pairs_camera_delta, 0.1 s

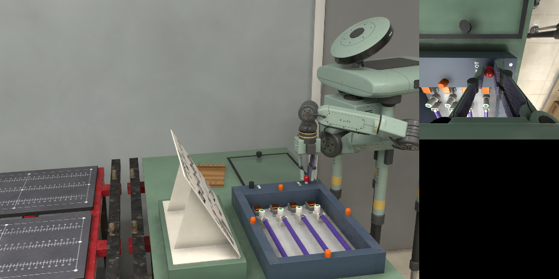R 359 132 1955, 2 95 32, 99 -7 14, 19. Base. Camera 1675, -2 -95 -32

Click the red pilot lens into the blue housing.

position x=+1 y=+5 z=+1 grip=-19 | base forward=+0 left=+0 turn_left=+0.0
